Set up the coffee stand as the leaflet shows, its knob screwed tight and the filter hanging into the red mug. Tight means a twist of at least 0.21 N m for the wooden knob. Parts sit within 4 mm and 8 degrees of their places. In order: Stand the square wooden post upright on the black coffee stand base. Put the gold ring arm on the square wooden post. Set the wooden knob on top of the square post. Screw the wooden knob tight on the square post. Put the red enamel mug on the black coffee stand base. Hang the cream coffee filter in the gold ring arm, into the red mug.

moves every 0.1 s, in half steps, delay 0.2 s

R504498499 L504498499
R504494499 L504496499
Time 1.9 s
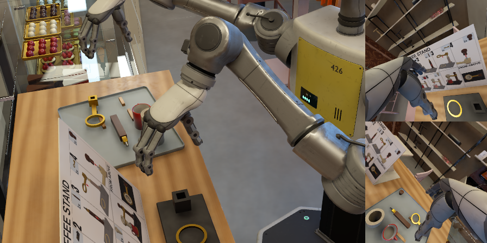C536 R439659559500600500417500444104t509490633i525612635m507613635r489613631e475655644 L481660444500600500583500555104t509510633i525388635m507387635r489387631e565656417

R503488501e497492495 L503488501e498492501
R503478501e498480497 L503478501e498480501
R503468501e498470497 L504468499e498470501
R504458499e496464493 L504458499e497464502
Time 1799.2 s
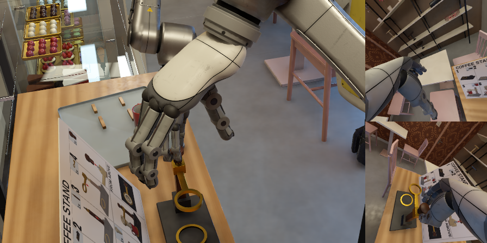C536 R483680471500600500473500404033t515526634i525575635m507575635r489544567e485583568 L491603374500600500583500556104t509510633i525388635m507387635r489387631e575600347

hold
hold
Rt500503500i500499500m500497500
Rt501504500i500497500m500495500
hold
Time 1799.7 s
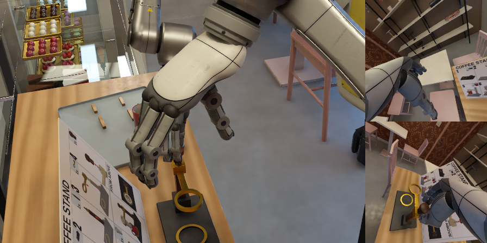C536 R483680471500600500473500404035t514526634i525576635m507576635r489544571e485583568 L491603375500600500583500556104t509510633i525388635m507387635r489387631e575600347

Rt500503500i500497500m500495500
Rt500503500i500497500
Rt500498500
Ri500497501m500501500
Rt500504499i500501500m500498499
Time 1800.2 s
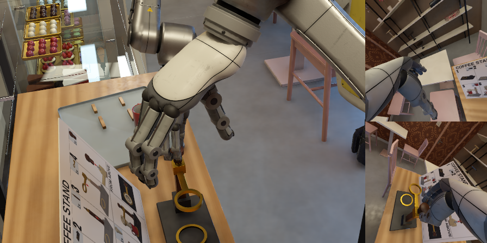C536 R483680471500600500473500404026t515529634i525571635m507570635r489544571e485583568 L491603375500600500583500556104t509510633i525388635m507387635r489387631e575600347

Rt501515497i500496499m500493498r500500498
Rt502522494i499493497m500489496r500500497
Rt501512497i500496499m500493498r500500497
Rt500505499i500499500m500497499r500500499
Rt500499500i500501500m499500500r500500502
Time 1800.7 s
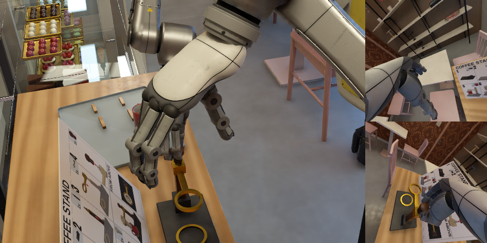C536 R483680471500600500473500404023t515531634i525570635m507569635r489544569e485583568 L491603375500600500583500556104t509510633i525388635m507387635r489387631e575600347

Rt500499500m500501500
Rt500499500i500501500m500501500
Rt500499500i500502500m500501500
Rt500498500m500502500
Rt499496500i500503500m500503500
Rt500497500
Ri500503500m500504500r500500501
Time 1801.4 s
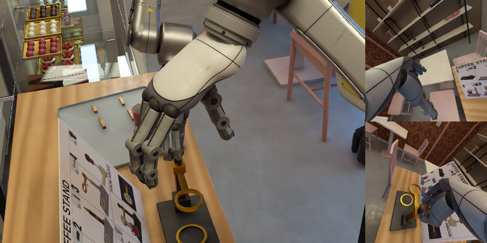C536 R483680471500600500473500404030t515527634i525573635m507573635r489544570e485583568 L491603374500600500583500556104t509510633i525388635m507387635r489387631e575600347

hold
hold
Ri500501501
hold
hold
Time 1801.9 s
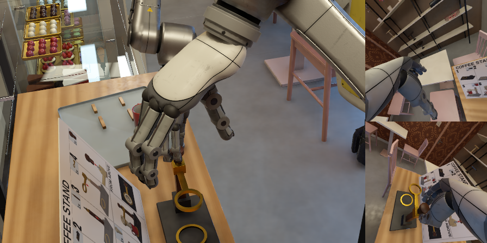C536 R483680471500600500473500404035t514525634i526576636m507576636r489544571e485583568 L491603374500600500583500556104t509510633i525388635m507387635r489387631e575600347

Rt500503501i500497500m500496500
Rt501504501i500494500m500495500
Rt501504500i500494500m500495500
Ri500497500m500498500
Rt501508498i500497499m500497499
Rt501516496i499493498m500493497r500500497
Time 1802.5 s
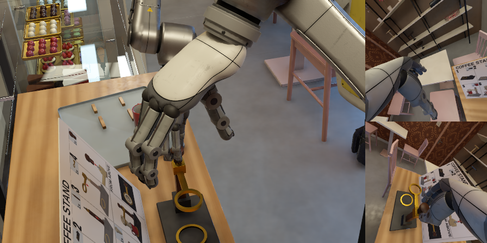C536 R483680471500600500473500404027t515529634i526571636m507571636r489544571e485583568 L491603375500600500583500556104t509510633i525388635m507387635r489387631e575600347

Rt502524493i499489497m500489496
Rt502523493i498489497m499489496r500500497
Rt502523493r500500497
Rt502521494i498490497m499491497r500500497
Rt501518494i499491497m500492497r500500497
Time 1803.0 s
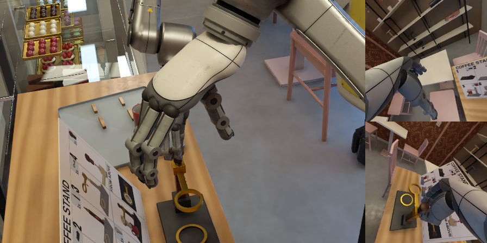C536 R483680471500600500473500404022t515532634i526569635m506569635r489544568e485583568 L491603375500600500583500556104t509510633i525388635m507387635r489387631e575600347

Rt501516495i499492497m500493497r500501497
Rt501514496i499493498m500494498r500501497
Rt500507498i499497499m500497499r500500499
Rt500501500i500500501m500500501r500499502
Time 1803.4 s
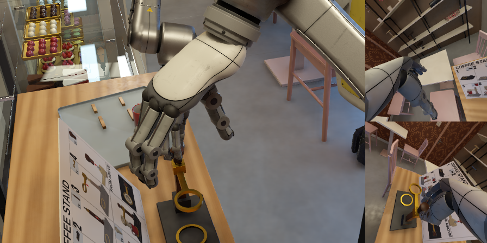C536 R483680471500600500473500404022t515531634i526569635m506569635r489545564e485583568 L491603375500600500583500556104t509510633i525388635m507387635r489387631e575600347

Rt500499500m500501500
Ri500501500
Rm500501499
Rt500500499i500502500m500501500
Rt499496500i500505500m500505500
Rt499495500i500505500m500506500r500500503
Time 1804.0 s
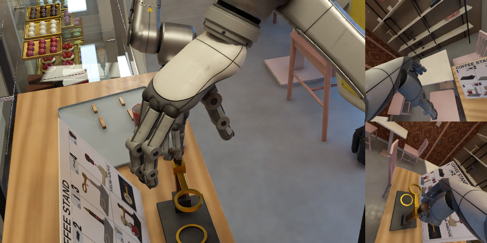C536 R483680471500600500473500404026t515529634i526571636m506571635r489544565e485583568 L491603374500600500583500556104t509510633i525388635m507387635r489387631e575600347

Rm500504500r500500504
Rt500498500i500502500r500500505
hold
Rm501500500
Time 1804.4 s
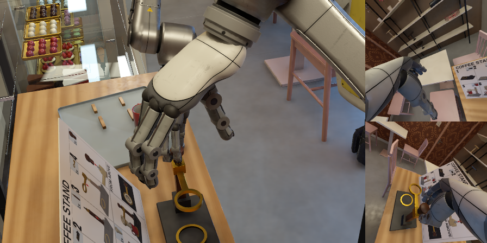C536 R483680471500600500473500404036t514524634i526576636m506576635r489544569e485583568 L491603374500600500583500556104t509510633i525388635m507387635r489387631e575600347

Rr500500501
hold
Rt501504500i500496500m500497500
Rt501505500i500494500m500495500
Ri500494500
Rt501504500i500495500m500495500
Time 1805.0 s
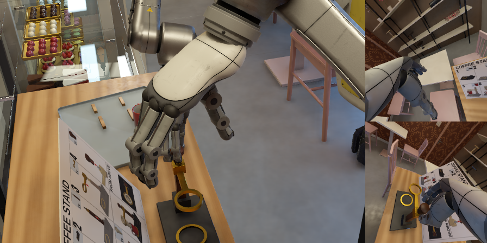C536 R483680471500600500473500404033t515526634i526574636m507575635r489544571e485583568 L491603374500600500583500556104t509510633i525388635m507387635r489387631e575600347

hold
Ri500497499m500499499
Rt501511497i499494498m499495498r500500498
Rt502520494i498490497m499492497r500500497
Rt502521494m499491497r500500497
Rt502520494i498489497m500491497r500500497
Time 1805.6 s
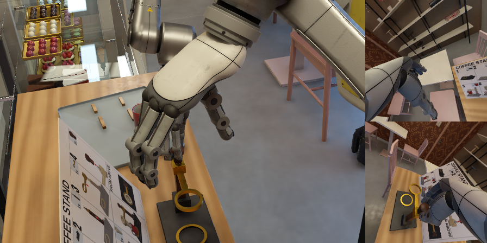C536 R483680471500600500473500404023t515530634i526569635m507570635r489544570e485583568 L491603374500600500583500556104t509510633i525388635m507387635r489387631e575600347

Rt501519494r500500497
Rt501518495i499489497m500492497r500500497
Rt501516495i499490497m500493497r500500497
Rt500508498i499495499m500496499r500500499
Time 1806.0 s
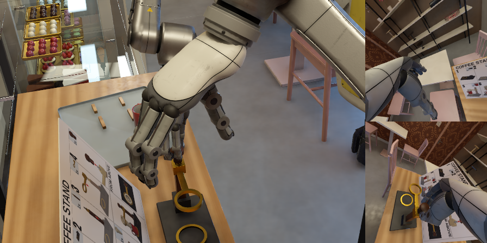C536 R483680471500600500473500404022t515531634i525568635m506569635r489544566e485583568 L491603375500600500583500556104t509510633i525388635m507387635r489387631e575600347

Rt500501500i499500500m500500501r500500502
Rt500499500i499501500m500501500
Ri500501500
Ri500501500m500501500
Rt500500499i500501500m500501500
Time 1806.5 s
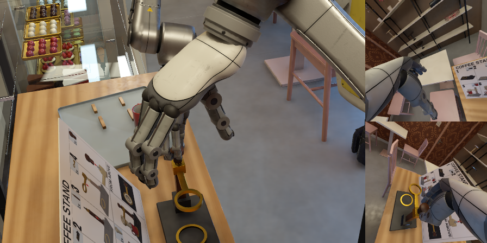C536 R483680471500600500473500404026t515529634i525570636m506571635r489544567e485583568 L491603374500600500583500556104t509510633i525388635m507387635r489387631e575600347

Rt499496500i500506500m500505500
Rt499494500i500506500m500506500r500500502
Rt499496500r500500503
Rt500499500m500502500r500500504
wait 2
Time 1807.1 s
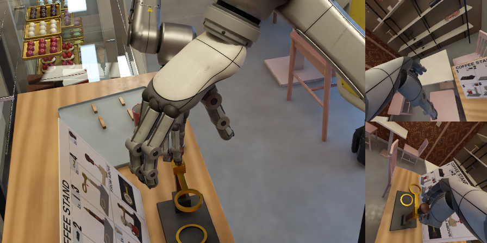C536 R483680471500600500473500404036t514524634i525576636m506576635r489544568e485583568 L491603374500600500583500556104t509510633i525388635m507387635r489387631e575600347

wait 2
Rt500503500i500495499m500497500
Rt501505500i500493499m500495500
Ri500494500
Rt501504500i500496500m500495500
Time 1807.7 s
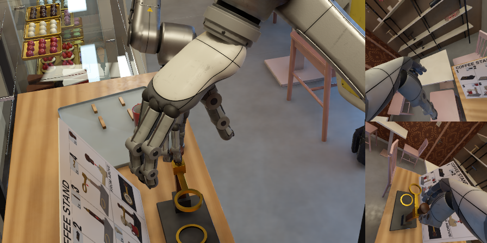C536 R483680471500600500473500404033t515526634i525574635m506575635r489544571e485583568 L491603374500600500583500556104t509510633i525388635m507387635r489387631e575600347

hold
Rt500504499m500499499
Rt501513497i499494498m500495498r500500497
Rt502521493i499490496m500491496
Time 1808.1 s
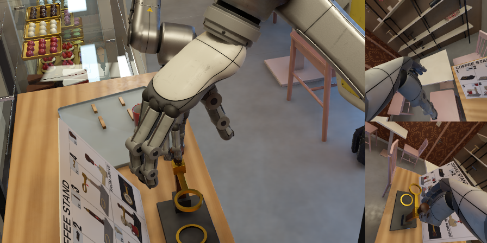C536 R483680471500600500473500404025t515529634i525570635m506570635r489544571e485583568 L491603374500600500583500556104t509510633i525388635m507387635r489387631e575600347

Rt502522493i499489496r500500497
Rt502522493i498488497m500490496r500500497
Rt502521493r500500497
Rt502521493r500500497
Rt501520494r500501497
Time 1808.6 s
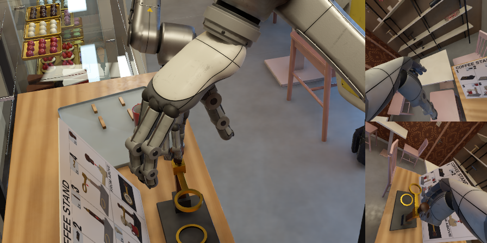C536 R483680471500600500473500404022t515532633i526569635m507569634r489544567e485583568 L491603375500600500583500556104t509510633i525388635m507387635r489387631e575600347

Rt501510497i499494498m500495498r500500499
Rt500501500i501500500m500500501r500500502
Rt500499500i500501500m500501500
Ri500501500m500501500
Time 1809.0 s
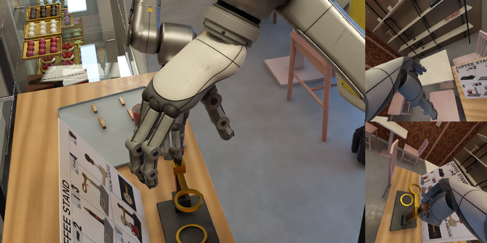C536 R483680471500600500473500404023t515530634i526569635m507570635r489544564e485583568 L491603374500600500583500556104t509510633i525388635m507387635r489387631e575600347

Ri499501500m500501500
Rt500500499i500501500m500501500
Rt499496500i500506500m500505500
Rt499495500i500506500m500506500r500499502
Rm500504500r500499504
Rt500499500
